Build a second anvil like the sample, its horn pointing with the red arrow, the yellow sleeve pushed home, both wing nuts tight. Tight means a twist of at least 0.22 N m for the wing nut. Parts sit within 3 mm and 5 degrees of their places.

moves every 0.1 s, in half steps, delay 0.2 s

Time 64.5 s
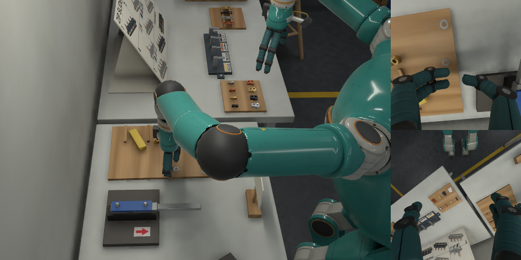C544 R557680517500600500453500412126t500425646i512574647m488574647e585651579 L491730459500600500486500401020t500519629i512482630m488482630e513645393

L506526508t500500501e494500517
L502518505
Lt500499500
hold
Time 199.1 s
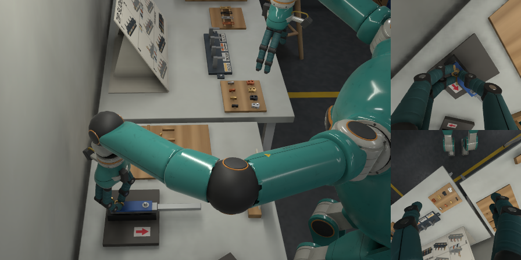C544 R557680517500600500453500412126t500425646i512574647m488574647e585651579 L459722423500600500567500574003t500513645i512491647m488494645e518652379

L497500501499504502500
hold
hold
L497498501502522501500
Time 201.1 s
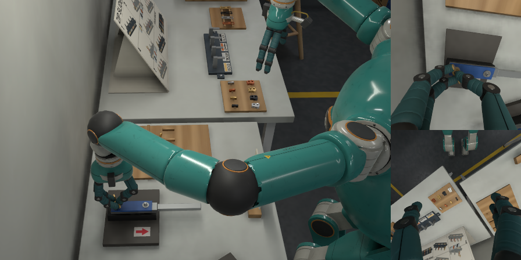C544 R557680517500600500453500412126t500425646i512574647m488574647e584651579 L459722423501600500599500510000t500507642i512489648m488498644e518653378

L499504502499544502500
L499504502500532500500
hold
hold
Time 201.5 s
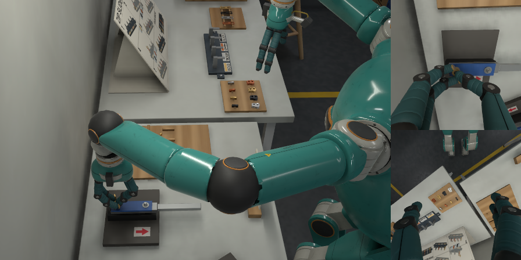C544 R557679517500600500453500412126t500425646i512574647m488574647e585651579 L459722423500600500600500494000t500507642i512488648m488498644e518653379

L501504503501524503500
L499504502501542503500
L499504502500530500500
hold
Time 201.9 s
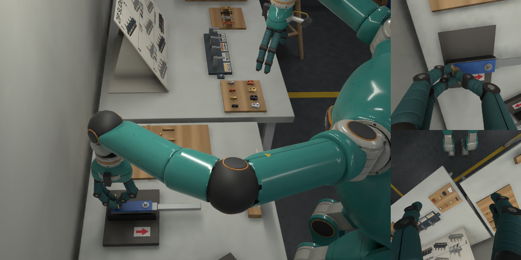C544 R557680517500600500453500412126t500425646i512574647m488574647e585651579 L459722423500600500598500478000t500507642i512488648m488498643e518653378

hold
L499504502499524502500
L499504502499542502500
L499504502500532500500
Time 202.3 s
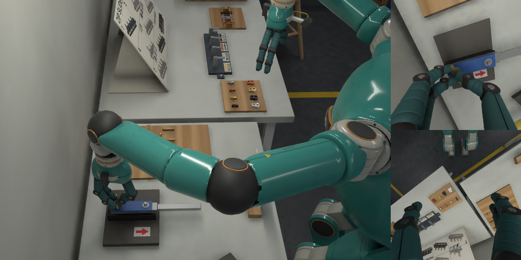C544 R557680517500600500453500412126t500425646i512574647m488574647e585651579 L459721423500600500596500471000t500507642i512488648m488498643e518653379

hold
hold
L501504503501504503500
hold
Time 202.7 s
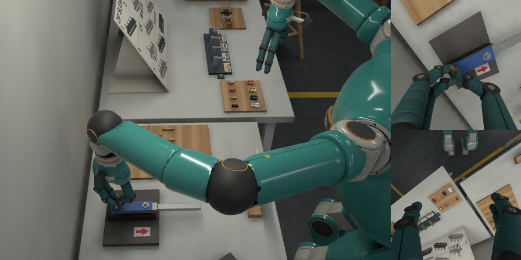C544 R557680517500600500453500412126t500425646i512574647m488574647e585651579 L459721423501600500588499453000t500507642i512487648m488499643e518653379

hold
hold
hold
L499502502500498500500t500487494i500519492m500506497
L500500500500492500500t500495498i500508498m500502499
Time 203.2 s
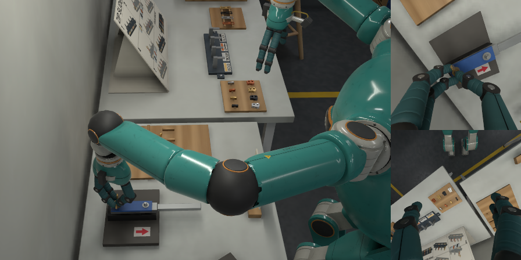C544 R557680517500600500453500412126t500425646i512574647m488574647e585651579 L459721423500600500588500453000t500507642i512487648m488499643e518653378

Lt500501500i500499500m500499500
Lt500502500i500498500m500498500
Lt500504500i500497499m500497500
Lt500505500i500496499m500496500
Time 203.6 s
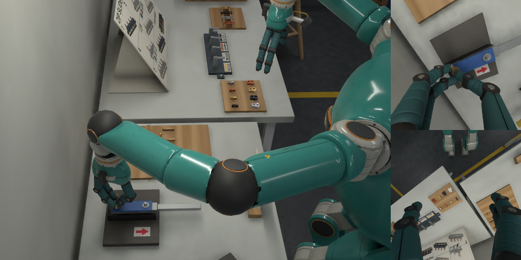C544 R557680517500600500453500412126t500425646i512574647m488574647e585651579 L459721423500600500590500456000t500508643i512486649m488498644e518653378

Lt500516502i500489499m500485502
Lt500519503i500491499m500484503
Li500495499m500486502
Lt500503501m500492501
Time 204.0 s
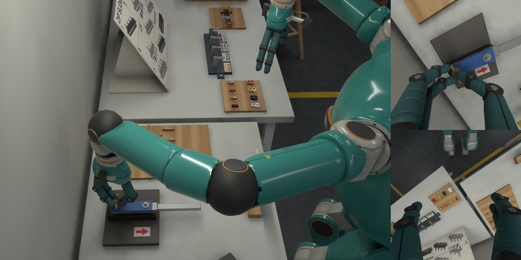C544 R557680517500600500453500412126t500425646i512574647m488574647e585651579 L459721423500600500590500456010t500514643i512481648m488492644e518653378

Li500501500
Li500501500
hold
hold
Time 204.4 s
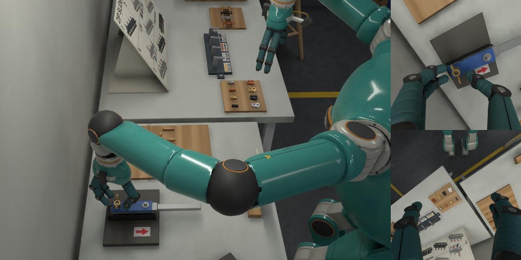C544 R557680517500600500453500412126t500425646i512574647m488574647e585651579 L459721423500600500590500456031t500526645i512476647m488478646e518653378

hold
hold
L499502502
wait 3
L500488500
L501472503
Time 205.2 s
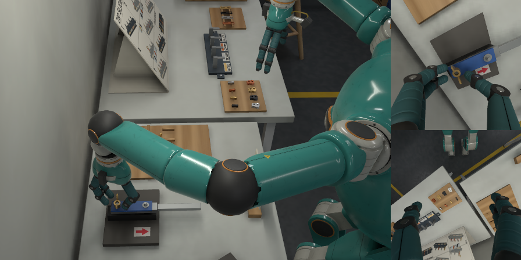C544 R557680517500600500453500412126t500425646i512574647m488574647e585651579 L459722423500600500590500456030t500525645i512477647m488478646e518653378

L503460510
L506456521
L512468538
L519482551t500501500m500499500
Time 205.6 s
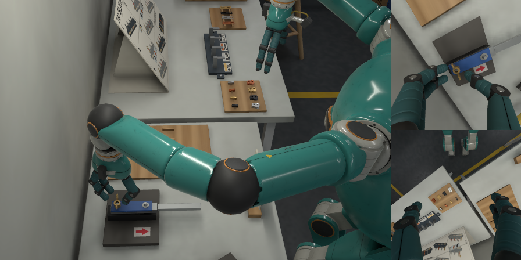C544 R557680517500600500453500412126t500425646i512574647m488574647e585651579 L459715425500600500590500456030t500525645i512477647m488478646e518652379

L518494557t500497500i500504499m500502500e492488523
L518502557t500498501i500502500m500501501
L518506557t500498500i500503499m500502500
L518508557500502500500t500499500i500501500m500501500
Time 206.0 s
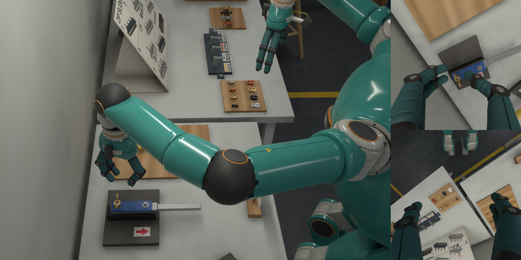C544 R557680517500600500453500412126t500425646i512574647m488574647e585651579 L463712436500600500590500456028t500524645i512478646m488478646e516650384

L520510558500504500500t500499500
L520510558t500501500i500499500
L518510557500504500500t500497499i500502499m500503499
L518512557t500498500i500501500m500502500
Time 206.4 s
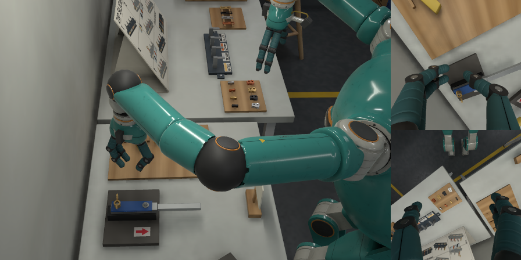C544 R557680517500600500453500412126t500425646i512574647m488574647e585651579 L467713447500600500589500455026t500522645i512480646m488479646e513650389

L519514555502504501500t500497500i500502500m500502500e488498534
L519516555502504501500i500501501e490496537
L519518555500504500500t500498500i500501500m500502500
L518518557500504500500t500499500i500501500m500501500
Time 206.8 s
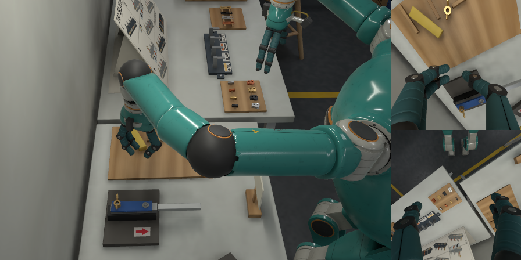C544 R557680517500600500453500412126t500425646i512574647m488574647e585651579 L472716461500600500588500452021t500520645i512481646m488481646e510650399

L517518556500504500500t500497499i500502499m500502499
L515518554500504500500t500499500i500502500m500501500
L518520553t500498500i500502500m500502500
L519522551502504501500t500499501
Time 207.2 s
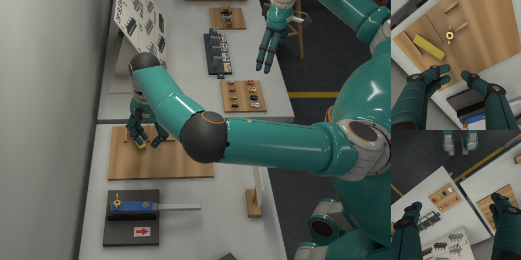C544 R557680517500600500453500412126t500425646i512574647m488574647e585651579 L475720472500600499586500449019t500518645i512482646m488483646e508651406

L516522546t500499500m500501500
L513520536500502500500t500495498i500504499m500503499
L508518526500502500500t500499500i500500501m500500501e497504527
L505512516t500496499i500502499m500502499e499502516
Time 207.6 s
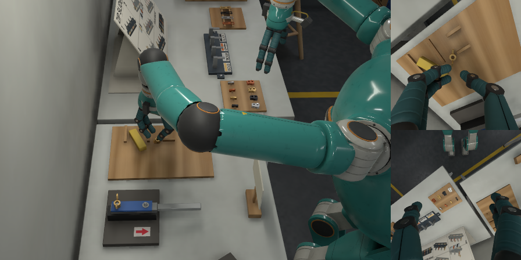C544 R557680517500600500453500412126t500425646i512574647m488574647e585651579 L479725483499600500585500447015t500516645i512484646m488484646e506653415

L503506510t500502502i500500501m500500501e499502508
Lt500502501e499502502
hold
hold
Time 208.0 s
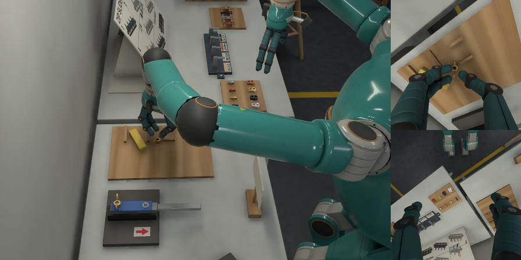C544 R557680517500600500453500412126t500425646i512574647m488574647e585651579 L480727488499600500585500447011t500513645i512485646m488486646e505654419

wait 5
L500502500
L502504501
L503508499
L501508498
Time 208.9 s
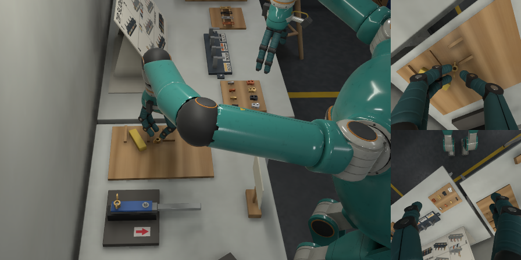C544 R557680517500600500453500412126t500425646i512574647m488574647e585651579 L480728488499600500585500447013t500516646i512485647m488485647e505654419

L500508500
L500510500
L502510501
L502510501
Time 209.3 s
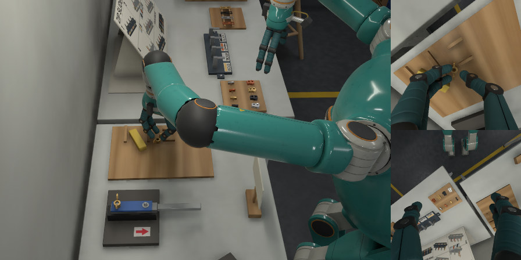C544 R557680517500600500453500412126t500425646i512574647m488574647e585651579 L480730487499600500585500447013t500516646i512485647m488485647e505655419

L500512500
L500512500
L500510500
L500508500
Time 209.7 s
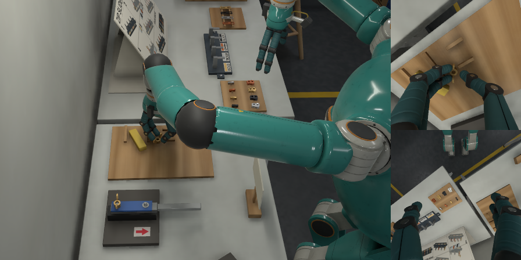C544 R557680517500600500453500412126t500425646i512574647m488574647e585651579 L481732487499600500585500447013t500516646i512485647m488485647e505656419

L500506500
hold
L500502500
hold
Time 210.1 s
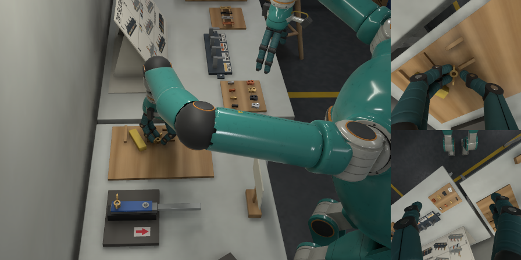C544 R557680517500600500453500412126t500425646i512574647m488574647e585651579 L480734487499600500585500447013t500516646i512485647m488485647e505657419

hold
hold
hold
Lm500499500
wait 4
L501502498
L503502499
hold
hold
L500502500
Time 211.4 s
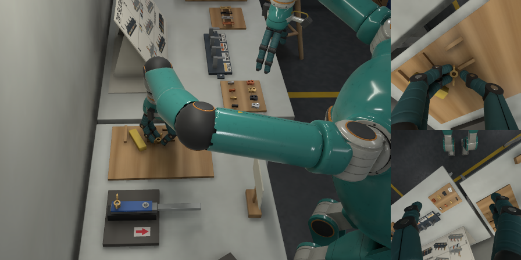C544 R557680517500600500453500412126t500425646i512574647m488574647e585651579 L481734487499600500585501447013t500516646i512485647m488486646e505657419

hold
Li500500499
Lt500496500i500505499m500504500
Lt500495500i500505500
L500502500t500495500m500505500
Lt500499500i500499500m500502500
